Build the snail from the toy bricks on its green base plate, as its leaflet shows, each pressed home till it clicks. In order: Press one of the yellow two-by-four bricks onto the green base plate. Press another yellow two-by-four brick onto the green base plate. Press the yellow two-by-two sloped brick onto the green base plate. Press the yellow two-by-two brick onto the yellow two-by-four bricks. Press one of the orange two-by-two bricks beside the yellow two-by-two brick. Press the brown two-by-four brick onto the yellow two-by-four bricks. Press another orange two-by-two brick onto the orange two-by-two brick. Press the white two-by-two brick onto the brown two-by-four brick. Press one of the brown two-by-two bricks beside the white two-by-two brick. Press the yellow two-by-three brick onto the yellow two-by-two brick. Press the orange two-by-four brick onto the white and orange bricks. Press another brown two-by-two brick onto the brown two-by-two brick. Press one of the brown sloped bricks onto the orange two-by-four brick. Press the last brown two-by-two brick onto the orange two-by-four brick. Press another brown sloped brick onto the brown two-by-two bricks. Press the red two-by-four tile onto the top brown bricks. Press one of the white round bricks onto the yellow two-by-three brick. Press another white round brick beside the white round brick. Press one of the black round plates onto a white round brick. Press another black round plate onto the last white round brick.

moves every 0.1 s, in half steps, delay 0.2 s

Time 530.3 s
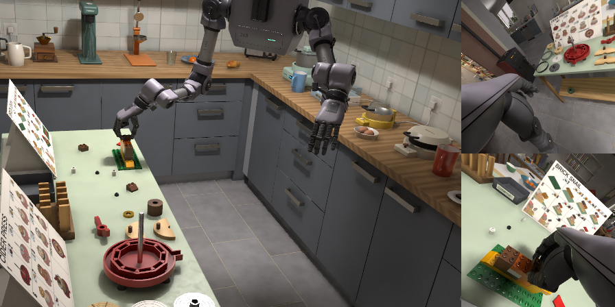C524 R413699716500600499406500466025t515525624i522565625m505565624r488543556l472540551e480656794 L583640599500600500541500591096t515512623i526395624m505394625r484394622l460398603e611633689

hold
R501514504
R501520504
R503526505
R503532503502502499500
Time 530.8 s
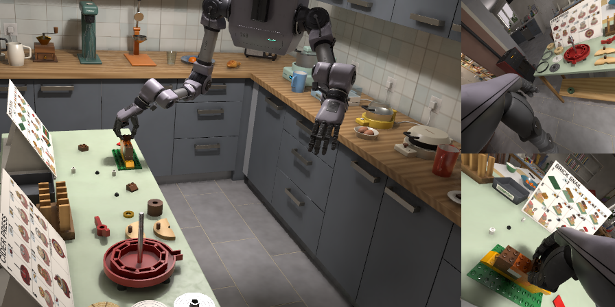C524 R413699716500600499406499466025t515525624i522565625m505565624r488543556l472540551e480656794 L584640599500600500541500591096t515512623i526395624m505394625r484394622l460398603e611633689

hold
R505532505
hold
R505530505
R504520507
R504510507
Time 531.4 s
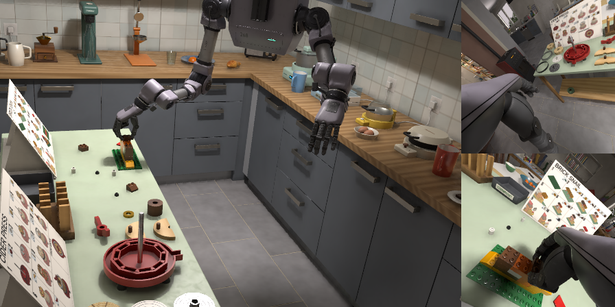C524 R413699716499600499406499467025t514524625i522564625m505564623r488543556l472540551e481656793 L583640599500600500541500591096t515512623i526395624m505394625r484394622l460398603e611633689

R503508505
R503508505
hold
hold
R503502503
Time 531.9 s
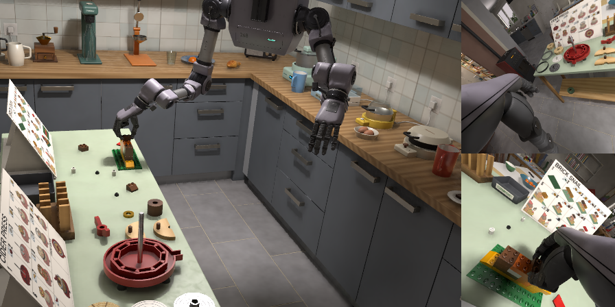C524 R413699716500600500406500467025t514525625i522565625m505565624r488543556l472540551e480656793 L583640599500600500541500591096t515512623i526395624m505394625r484394622l460398603e611633689

R503496503
R501492502
R499488502m500481491
R500490500
R500496500
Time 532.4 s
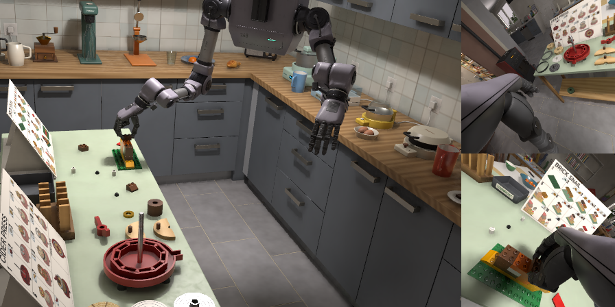C524 R413698716500600500406500467025t514525625i522565625m505565625r488543556l472540551e480656794 L584640599500600500541500591096t515512623i526395624m505394625r484394622l460398603e611633689

hold
hold
R498504499500498500500
R497506497
R497508497500498500500
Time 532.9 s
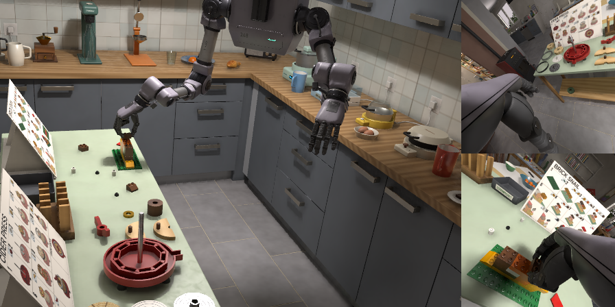C524 R413697716500600500406500467025t514525625i522565625m505565625r488543556l472540551e480656794 L584640599500600500541500591096t515512623i526395624m505394625r484394622l460398603e611633689

R498510499
hold
R500504500
R500502500
hold
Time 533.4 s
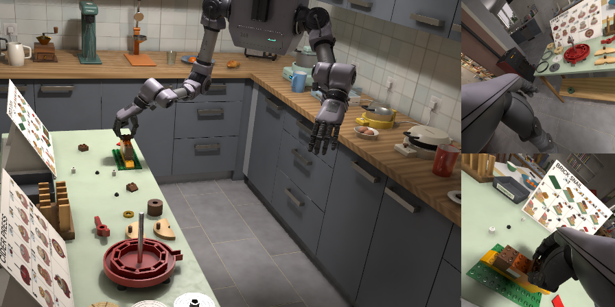C524 R413698716500600500406500466025t514525625i522565625m505565625r488543556l472540551e480656794 L584640599500600500541500591096t515512623i526395624m505394625r484394622l460398603e611633689

R502502501
hold
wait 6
R502510501
R502518501
R501522502
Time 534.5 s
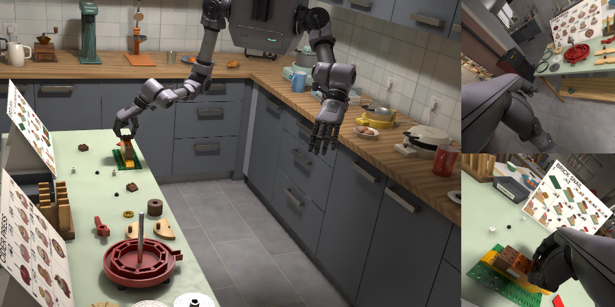C524 R413699716500600500406500466025t514525625i522565625m505565625r488543556l472540551e480656794 L584640599500600500541500591096t515512623i526395624m505394625r484394622l460398603e611633689

R501522502
R504522501
hold
hold
R504520501
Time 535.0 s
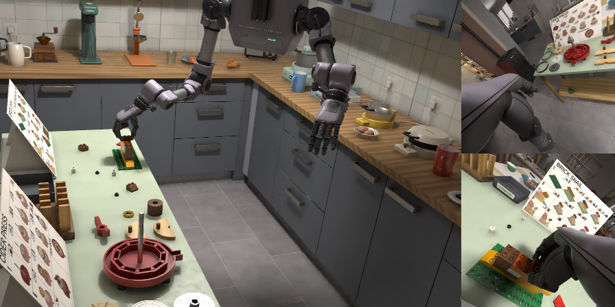C524 R413700716500600500406500466025t514525625i522564625m505565624r488543556l472540551e480656794 L583640599500600500541500591096t515512623i526395624m505394625r484394622l460398603e611633689

R504512501
R504504501
R502502501
hold
R500502500
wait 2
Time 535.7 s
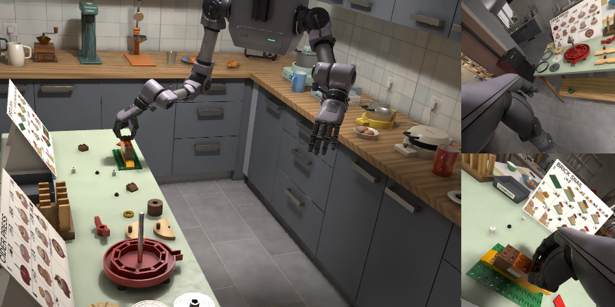C524 R413700716500600500406500466025t514525625i522565625m505565624r488543556l472540551e480656794 L584640599500600500541500591096t515512623i526395624m505394625r484394622l460398603e611633689

R500500500t502523493i499490497m500490496
Rt500501500i500499500m500499500
Rt500499500i500501500m500501500
hold
Rt500500499i500501500m500501500
Ri500501500
Rt500496500i500505500m500505500
Rt501493500i501509500m500510500r500498504l500499504
Rt501491500i501511500m500512500r500499505
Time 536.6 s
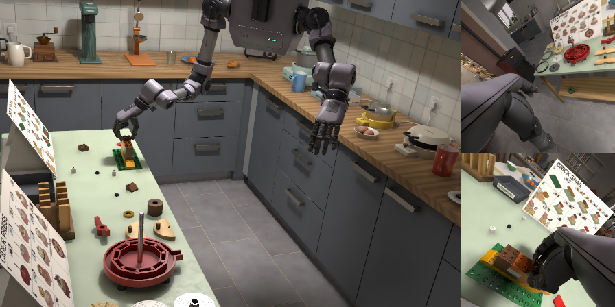C524 R413700716500600500406500466031t514522624i522567625m505567625r488543556l472540551e480656794 L584640599500600500541500591096t515512623i526395624m505394625r484394622l460398603e611633689

Rt501495500i501507500m500508500r500499505l500499505
R500484500t500499500m500502500r500499506l500499505
R502460501t500501500
R484448504500496500500m500499500r500499504l500499503
R456456511500488500500r500499502
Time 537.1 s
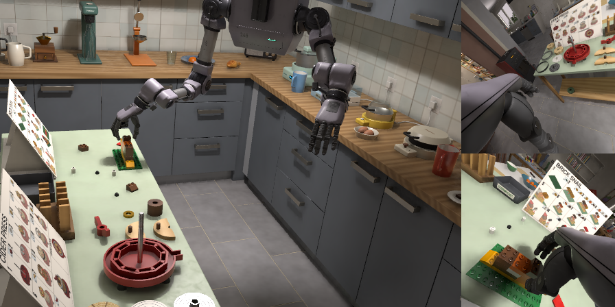C524 R413697716500600500406500466049t515514624i523578625m505579625r489541563l473538557e480656794 L584640599500600500541500591096t515512623i526395624m505394625r484394622l460398603e611633689

R427470518500482500500
R411484522500480500500
R405494522500478500500
R401498523500478500500
R401502523500480500500
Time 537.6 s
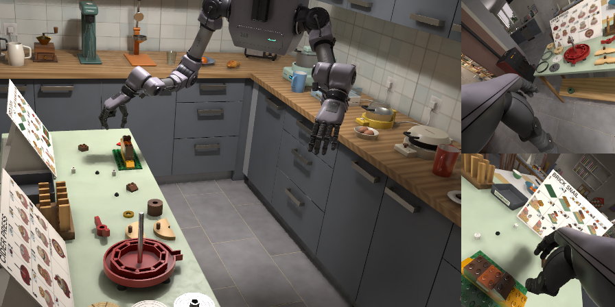C524 R398689720500600500411500454048t515515624i523578625m505578625r489540566l473538559e464652801 L584640599500600500541500591096t515512623i526395624m505394625r484394622l460398603e611633689

R405510522498480499500
R411524522498480501500
R420540522499478502500
R435556518499480502500
R458566511499482502500
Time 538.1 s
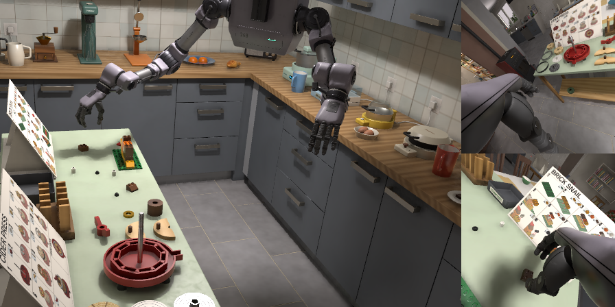C524 R373692726500600500422500438048t515515624i523578625m505578625r489540566l473538559e443640807 L584640599500600500541500591096t515512623i526395624m505394625r484394622l460398603e611633689

R482566504500488500500
R496560501500492500500
R501540498
R504520499
hold
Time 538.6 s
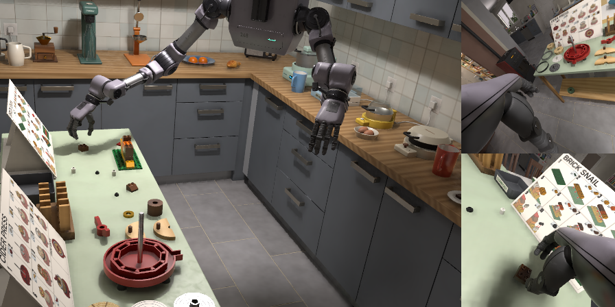C524 R365707728501600500430501428048t515515624i523578625m505578625r489540566l473538559e440639799 L584640599500600500541500591096t515512623i526395624m505394625r484394622l460398603e611633689

hold
R500500500
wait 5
R498498499
hold
hold
hold
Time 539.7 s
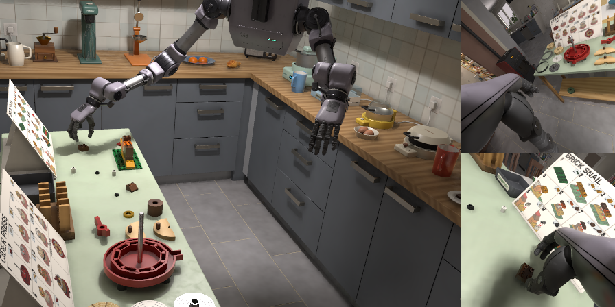C524 R365709728500600500430500428048t515515624i523578625m505578625r489540566l473538559e441640797 L584640599500600500541500591096t515512623i526395624m505394625r484394622l460398603e611633689

R502522501500502500500t500502500i500498500m500498500
R502542501500504500500t500505500
R502552499t501515498i499493499m500494499r500500498l500500498
R501544498t500502500i500499500m500499500r500500501l500500501
R501528498t500497500r500500501l500500501
R500514500
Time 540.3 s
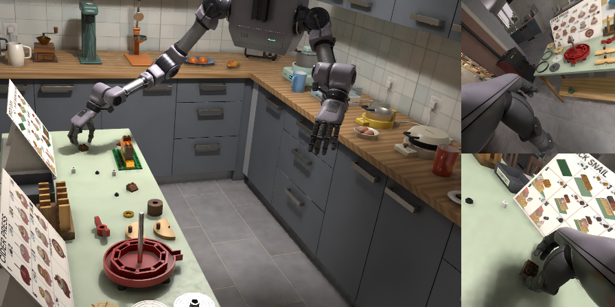C524 R365715728500600500429500430040t515520624i523576625m505576625r489540565l473538559e443641793 L584640599500600500541500591096t515512623i526395624m505394625r484394622l460398603e611633689

hold
hold
hold
R502502501t500503500i500497500m500497500
R502504501t500505500i500495500m500496500
Rm500496500
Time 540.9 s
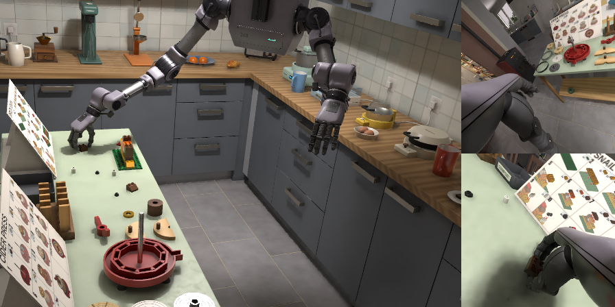C524 R365719728500600500429500430043t515518624i523576625m505576625r489540566l473538560e443642790 L584640599500600500541500591096t515512623i526395624m505394625r484394622l460398603e611633689

Rt500504500i500495500m500496500
Rt500503500i500495500m500496500
Rt500503500i500495500m500496500
Rt500504500i500495500m500496500
Rt500499500i500499500m500496500
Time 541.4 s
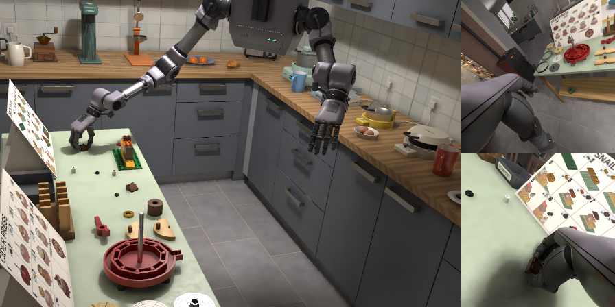C524 R365720728500600500429500430031t515523624i522568625m505569625r489540566l473538560e443642789 L584640599500600500541500591096t515512623i526395624m505394625r484394622l460398603e611633689

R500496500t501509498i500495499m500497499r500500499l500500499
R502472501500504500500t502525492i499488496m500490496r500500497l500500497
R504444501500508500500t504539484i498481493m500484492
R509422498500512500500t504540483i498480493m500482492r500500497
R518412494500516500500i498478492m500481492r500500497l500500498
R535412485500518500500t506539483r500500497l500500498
